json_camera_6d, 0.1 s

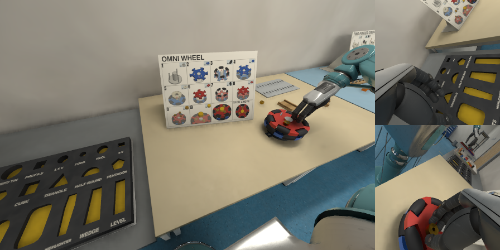R 443 -28 490, -3 72 69, -94 21 -26, 15, tips 14 32 124, 24 63 125, 7 61 125. L -429 163 175, 0 72 70, -22 68 -70, 31, tips 15 -24 125, 24 -70 126, 6 -70 125. Base. Head -23 44. Camera 411, 0 -72 -70
{"right": {"position": [0.443, -0.028, 0.490], "rotation": [0.332, 0.658, -0.676, -0.943, 0.209, -0.259], "gripper": 0.015, "thumb": [0.014, 0.032, 0.124], "index": [0.024, 0.063, 0.125], "middle": [0.007, 0.061, 0.125]}, "left": {"position": [-0.429, 0.163, 0.175], "rotation": [0.976, 0.153, -0.157, -0.220, 0.682, -0.698], "gripper": 0.031, "thumb": [0.015, -0.024, 0.125], "index": [0.024, -0.070, 0.126], "middle": [0.006, -0.070, 0.125]}, "base": [0.000, 0.000, 0.000], "head": [-0.393, 0.774]}

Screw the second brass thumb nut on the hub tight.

{"right": {"position": [0.443, -0.027, 0.489], "rotation": [-0.160, 0.688, -0.707, -0.987, -0.134, 0.092], "gripper": 0.000, "thumb": [0.016, 0.041, 0.122], "index": [0.023, 0.059, 0.124], "middle": [0.006, 0.058, 0.124]}, "left": {"position": [-0.429, 0.163, 0.174], "rotation": [0.975, 0.154, -0.157, -0.220, 0.681, -0.698], "gripper": 0.031, "thumb": [0.015, -0.024, 0.125], "index": [0.024, -0.070, 0.126], "middle": [0.006, -0.069, 0.125]}, "base": [0.000, 0.000, 0.000], "head": [-0.391, 0.773]}
